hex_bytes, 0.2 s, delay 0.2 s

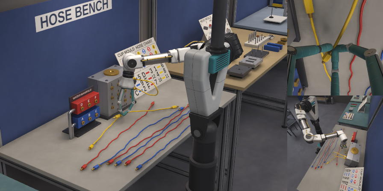R -109 1102 2259, -14 97 -22, 54 -11 -84, 0, tips 0 -12 199, 3 2 200, -2 1 194. Base. Camera 1159, 0 40 92, 100 0 0

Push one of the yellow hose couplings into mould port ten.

8917E17B78707BF999FFF8006E48749528CB8C370B891892800800800
